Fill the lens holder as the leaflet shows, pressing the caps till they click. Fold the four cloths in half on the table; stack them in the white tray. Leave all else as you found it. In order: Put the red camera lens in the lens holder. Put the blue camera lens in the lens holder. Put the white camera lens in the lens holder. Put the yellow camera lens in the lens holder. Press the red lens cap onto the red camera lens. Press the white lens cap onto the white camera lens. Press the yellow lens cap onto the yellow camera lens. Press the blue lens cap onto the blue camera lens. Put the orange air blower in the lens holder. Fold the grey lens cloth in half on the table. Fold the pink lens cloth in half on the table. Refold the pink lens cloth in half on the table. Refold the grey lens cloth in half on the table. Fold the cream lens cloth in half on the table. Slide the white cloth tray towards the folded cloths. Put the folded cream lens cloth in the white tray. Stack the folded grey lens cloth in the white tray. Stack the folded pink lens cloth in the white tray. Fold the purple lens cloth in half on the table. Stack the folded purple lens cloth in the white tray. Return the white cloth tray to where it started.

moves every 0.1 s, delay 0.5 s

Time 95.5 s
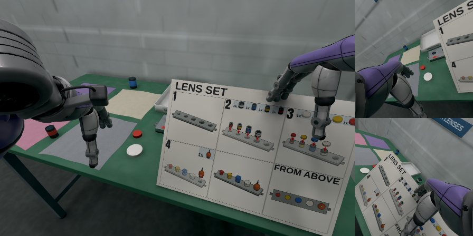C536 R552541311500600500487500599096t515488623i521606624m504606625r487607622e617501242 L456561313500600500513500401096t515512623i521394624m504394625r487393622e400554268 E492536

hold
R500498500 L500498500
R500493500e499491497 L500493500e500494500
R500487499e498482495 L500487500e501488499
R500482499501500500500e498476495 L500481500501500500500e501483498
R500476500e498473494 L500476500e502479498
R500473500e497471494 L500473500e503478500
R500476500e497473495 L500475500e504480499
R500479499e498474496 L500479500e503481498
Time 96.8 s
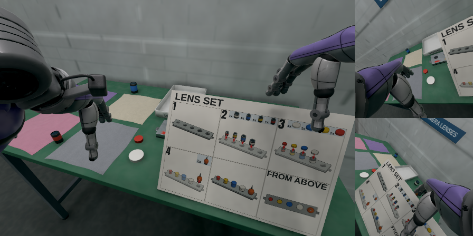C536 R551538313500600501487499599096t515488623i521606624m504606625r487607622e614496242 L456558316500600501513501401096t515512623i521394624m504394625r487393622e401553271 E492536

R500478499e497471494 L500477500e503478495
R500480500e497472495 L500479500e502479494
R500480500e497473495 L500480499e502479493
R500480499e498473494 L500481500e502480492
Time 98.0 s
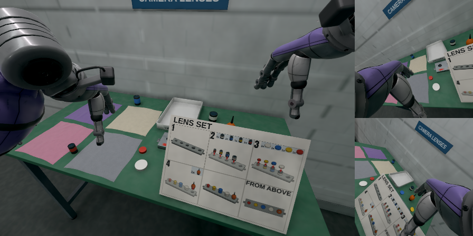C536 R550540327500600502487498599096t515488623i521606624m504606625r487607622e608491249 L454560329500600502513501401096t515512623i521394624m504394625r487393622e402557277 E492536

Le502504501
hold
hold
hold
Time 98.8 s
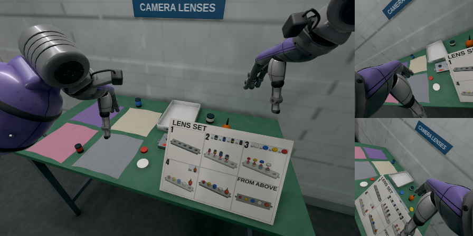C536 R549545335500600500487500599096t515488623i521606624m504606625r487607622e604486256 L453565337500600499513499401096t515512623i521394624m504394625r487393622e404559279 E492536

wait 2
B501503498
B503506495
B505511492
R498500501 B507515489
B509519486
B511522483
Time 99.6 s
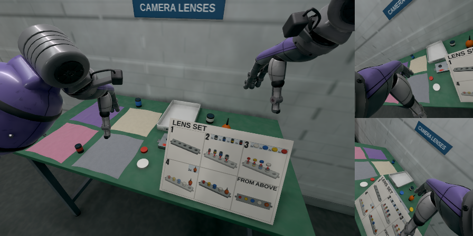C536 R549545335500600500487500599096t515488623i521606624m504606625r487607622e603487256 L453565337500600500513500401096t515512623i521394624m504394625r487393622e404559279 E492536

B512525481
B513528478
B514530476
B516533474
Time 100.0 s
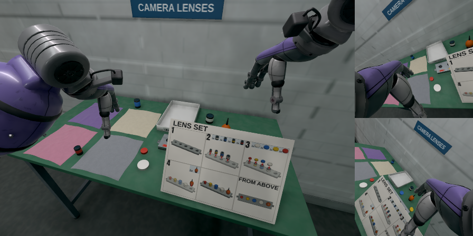C536 R549545335500600500487500599096t515488623i521606624m504606625r487607622e602487256 L453565337500600500513500401096t515512623i521394624m504394625r487393622e403559280 E492536

B517535473
B518536472
B519538471
B519538471
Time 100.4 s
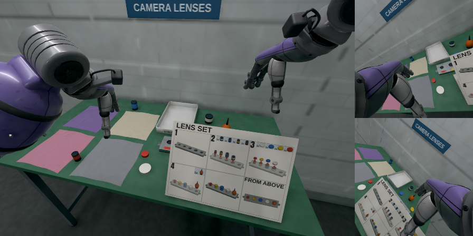C536 R549545335500600500487500599096t515488623i521606624m504606625r487607622e602487256 L453565337500600500513500401096t515512623i521394624m504394625r487393622e403559280 E492536

B519538470
B519538470
B518537471
B518537472
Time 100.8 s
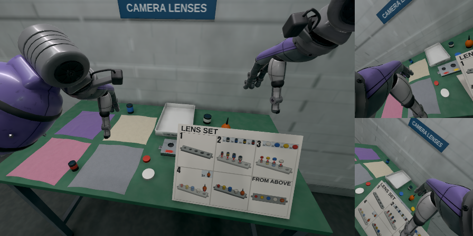C536 R549545335500600500487500599096t515488623i521606624m504606625r487607622e602487256 L453565337500600500513500401096t515512623i521394624m504394625r487393622e403559280 E492536

B517536473
B516533475
B515531476
B514528478
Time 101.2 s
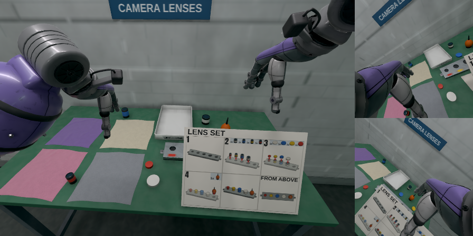C536 R549545335500600500487500599096t515488623i521606624m504606625r487607622e604487256 L453565337500600500513500401096t515512623i521394624m504394625r487393622e405559279 E492536

B512525480
B511523482
B509519485
B507516488
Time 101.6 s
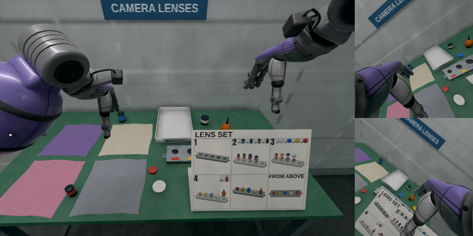C536 R549545335500600500487500599096t515488623i521606624m504606625r487607622e603487256 L453565337500600500513500401096t515512623i521394624m504394625r487393622e404559280 E492536

B505512491
B504508494
hold
hold
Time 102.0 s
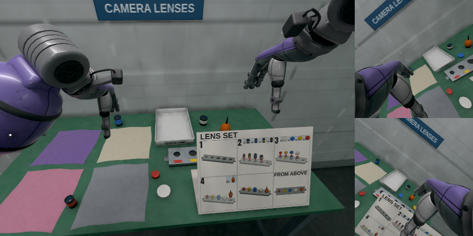C536 R549545335500600500487500599096t515488623i521606624m504606625r487607622e603487256 L453565337500600500513500401096t515512623i521394624m504394625r487393622e404559279 E492536

hold
hold
hold
hold
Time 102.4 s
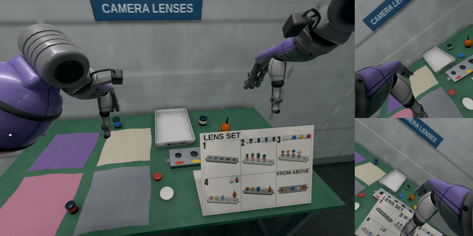C536 R549545335500600500487500599096t515488623i521606624m504606625r487607622e604486256 L453565337500600500513500401096t515512623i521394624m504394625r487393622e405559279 E492536

hold
hold
hold
hold
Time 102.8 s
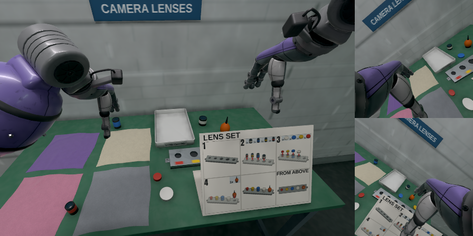C536 R549545335500600500487500599096t515488623i521606624m504606625r487607622e604486256 L453565337500600500513500401096t515512623i521394624m504394625r487393622e404559279 E492536

Li501500500r500513502
Li502500500m501500500r500540494
Lm502500500r502561468
Li502500500r503552450
Lr503525453
Lr501506474
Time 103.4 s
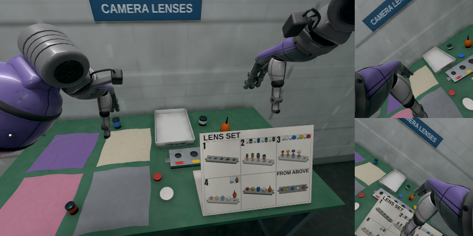C536 R549545335500600500487500599096t515488623i521606624m504606625r487607622e604486256 L453565337500600500513500401096t515512623i521394624m504394625r487393622e404559279 E492536

hold
Lr500500497
R500499500 L500502500
R500498499e502504499 L500507501499500500500e502509503
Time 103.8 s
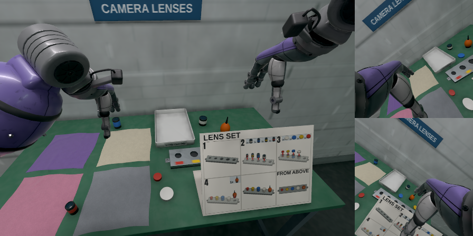C536 R549545335500600500487500599096t515488623i521606624m504606625r487607622e604486256 L453565337500600500513500401096t515512623i523395624m506394625r490458584e404559279 E492536

Re503509500 L500511501r500500499e503517506
R500500500e504514501 L500514500e503522509
R500497500501500500500e504516500 L500513500500500500500e502522510
Re504519501 L500516500e502525511
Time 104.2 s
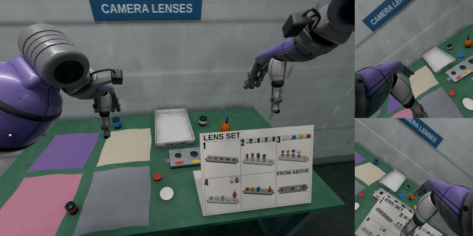C536 R549545335500600500487500599096t515488623i521606624m504606625r487607622e604486256 L453565337500600500513500401096t515512623i524395624m506394625r490460567e404559279 E492536

Re503522502 L500518500e500524511
Re502522502 L500517500e494518511
Re501523503 L500519500e491515510
Re500522503 L500519500e490513509
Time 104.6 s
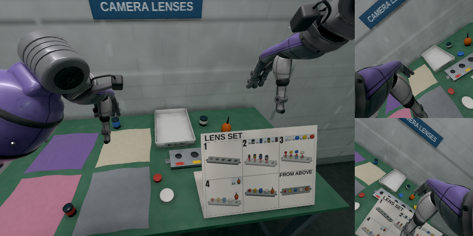C536 R549541331500600501487500599096t515488623i521606624m504606625r487607622e606488252 L453567333500600498513498401096t515512623i524395624m506394625r490460566e406564277 E492536

R500499500e498520502 L500518500e490513507
Re497519503 L500517499e492513507
R500500500e497519503 L500516499e494513507
Re497517503 L500515500e495513506
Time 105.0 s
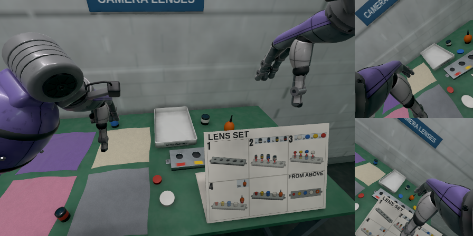C536 R550532324500600501487499599096t515488623i521606624m504606625r487607622e608489246 L454566326500600498513498401096t515512623i524395624m506394625r490460566e405565274 E492536

R500501500499500500500e497514502 L500513500501500500500e496511504
Re497510502 L500510500e496508503
L500507500e498506502
R500501501 L500504500e499504501
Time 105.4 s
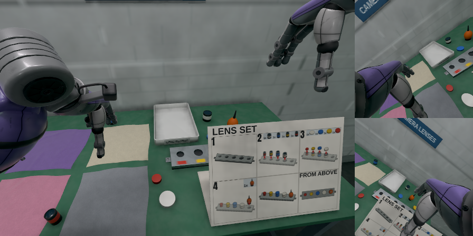C536 R551522318500600501487499599096t515488623i521606624m504606625r487607622e608488242 L455564321500600498513498401096t515512623i524395624m506394625r490460566e402560272 E492536

Le499501500
hold
R500501500
hold
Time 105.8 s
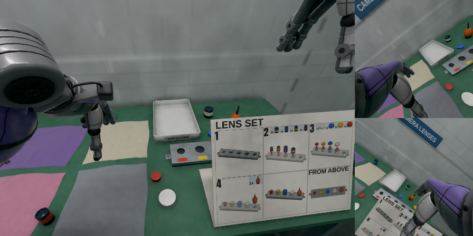C536 R551515316500600500487500599096t515488623i521606624m504606625r487607622e607485240 L456562318500600500513500401096t515512623i524395624m506394625r490460566e401557271 E492536

hold
L484513494500504500500t500495501i500509501m500506500e475496477
L467525488500508500500t500489501i500514501m500511500e453491451
L458529484500510500500t500489501i500514500m500512500e451493438
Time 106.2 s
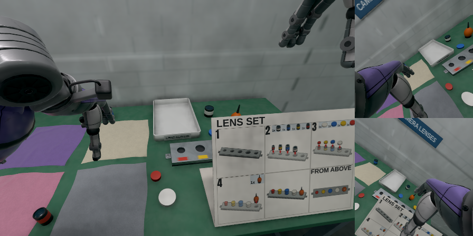C536 R551514315500600500487500599096t515488623i521606624m504606625r487607622e607485240 L456562318500600499513499401096t515512623i524395624m506394625r490460566e401556271 E492536

L460528485500510499500t500487500i500511500m500512500e463498439
L461529486500510499500t500489500i500505500m500511500e470500437
L460530486500510500500t500494500i500504500m500505500e475490437
L460530485500509500500i500501500m501500500
L462529485500509500500t500491500i500505500m500503500r500500499
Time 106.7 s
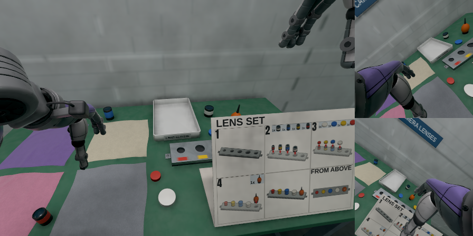C536 R551514315500600500487500599096t515488623i521606624m504606625r487607622e607485240 L445570314499600500504500400082t515503624i524408625m506404625r490460566e387554255 E492536

L463527486500509500500t500498500i500501500m500502500r500500501
L463527486500510500500t500493500i500504500m500504500r500500499
L461528486500510499500t500503500i500498500m500501500r500500501
L463526487501509499500
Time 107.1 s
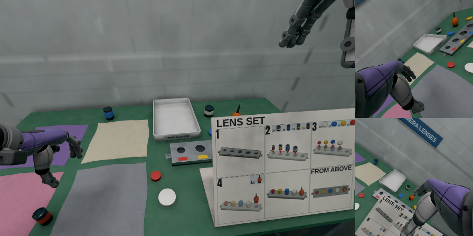C536 R551514315500600500487500599096t515488623i521606624m504606625r487607622e607485240 L427582308500600499489499401066t515494624i524414625m506412625r490460566e376549228 E492536

L475516492m500499500
L491506498
L500501500
hold
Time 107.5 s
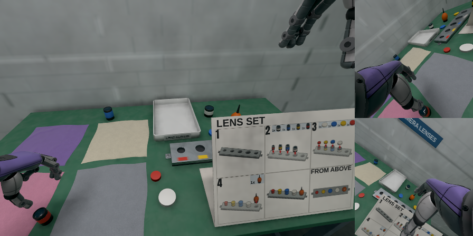C536 R551514315500600500487500599096t515488623i521606624m504606625r487607622e607485240 L409596301500600499473499404058t515489624i524416625m506415625r490460566e373535212 E492536

hold
hold
hold
hold
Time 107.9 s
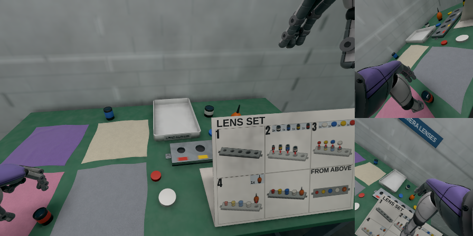C536 R551514315500600500487500599096t515488623i521606624m504606625r487607622e607485240 L405599300500600500470500405062t515491624i524415625m506414625r490460566e373530209 E492536

hold
L503512498
L505523495
L504525496
L501521498
L500519499
L499519499
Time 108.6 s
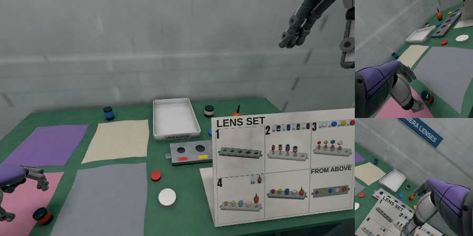C536 R551514315500600500487500599096t515488623i521606624m504606625r487607622e607485240 L405600299500600500470500404062t515491624i524415625m506414625r490460567e373531209 E492536

L500517500
L501514500
L500508500
hold
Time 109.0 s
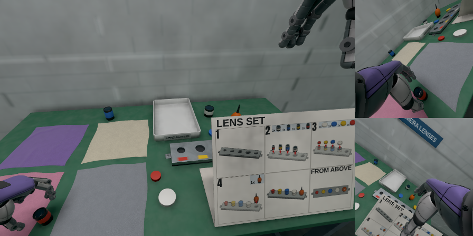C536 R551514315500600500487500599096t515488623i521606624m504606625r487607622e607485240 L406610298500600500470500404062t515491624i524415625m506414625r490460567e373535211 E492536

hold
hold
Lt500495500i500505500m500505500
hold
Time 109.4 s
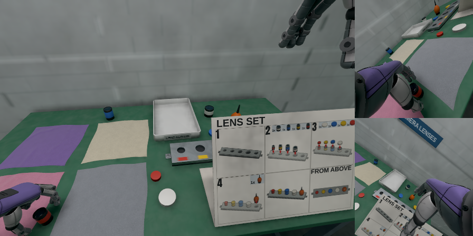C536 R551514315500600500487500599096t515488623i521606624m504606625r487607622e607485240 L406616298500600500470500404062t515491624i524415625m506414625r490460567e373538212 E492536

Lt500495500i500505500m500505500
Lt500496500i500505500m500505500
Lt500496500i500505500m500505500
Lt500496500i500505500m500505500
Lt500496500i500505500m500505500
Lt500496500i500505500m500505500
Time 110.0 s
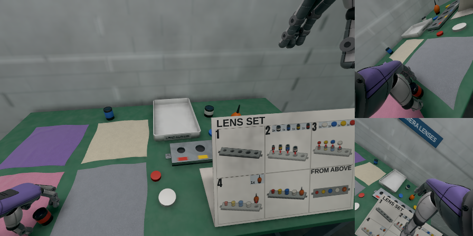C536 R551514315500600500487500599096t515488623i521606624m504606625r487607622e607485240 L406616298500600500470500404053t515487624i524419625m506419625r490460567e373538212 E492536

Lt500496500i500505500m500505500
Lt500496500i500505500m500505500
Lt500496500i500505500m500505500
Lt500496500i500505500m500505500
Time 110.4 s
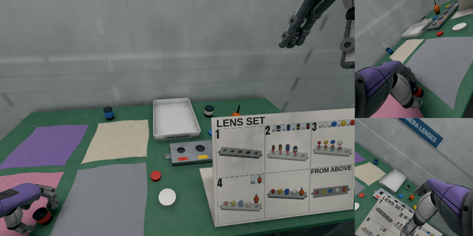C536 R551514315500600500487500599096t515488623i521606624m504606625r487607622e607485240 L406616298500600500470500404043t515483624i524425625m506425625r490460567e373538212 E492536

Lt500495500i500505500m500505500
Lt499495500i500505500m500500499
Lt499495500i500505500m500499500
Lt500497499i500502499m500502499
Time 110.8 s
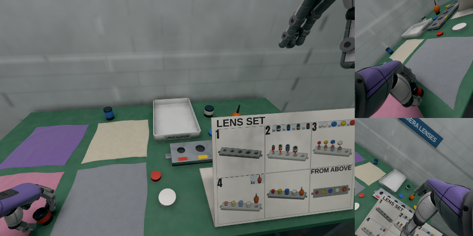C536 R551514315500600500487500599096t515488623i521606624m504606625r487607622e607485240 L406616298500600500470500404032t515478624i524431625m506431625r490460567e373538212 E492536

Lt501492498i499504499m500506499r500500498
Lt502490497i499505498m500507498r500500497
Lt502488497i499506498
Lr500500497
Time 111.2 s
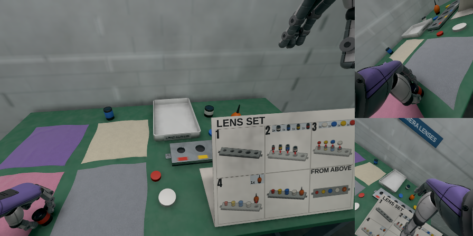C536 R551514315500600500487500599096t515488623i521606624m504606625r487607622e607485240 L406616298500600500470500404025t515474625i524436626m506433625r490460567e373538212 E492536

Lr500500497
hold
Lr500500497
L500497500
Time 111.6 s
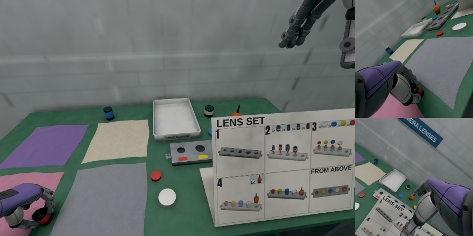C536 R551514315500600500487500599096t515488623i521606624m504606625r487607622e607485240 L406616298500600500470500404023t515474624i524436625m506435625r490460564e373538212 E492536

L500491500r500499497
L500487501
L500486501
L500482500r500499498
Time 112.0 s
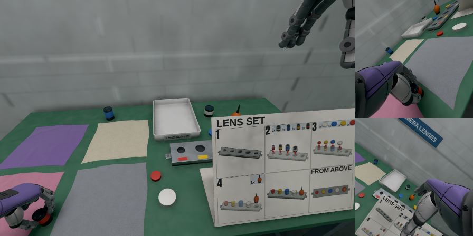C536 R551514315500600500487500599096t515488623i521606624m504606625r487607622e607485240 L406616298500600500470500404023t515473624i524436625m506435625r490460561e373538212 E492536

L500474499
L500469499
L500468500m500506498r500499499
L499475500
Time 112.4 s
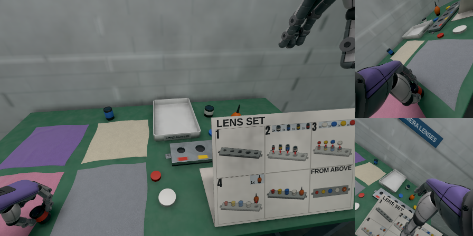C536 R551514315500600500487500599096t515488623i521606624m504606625r487607622e607485240 L406611298500600500470500404023t516473624i524436625m506435625r490459558e373535211 E492536

L499487500
hold
hold
B501500499
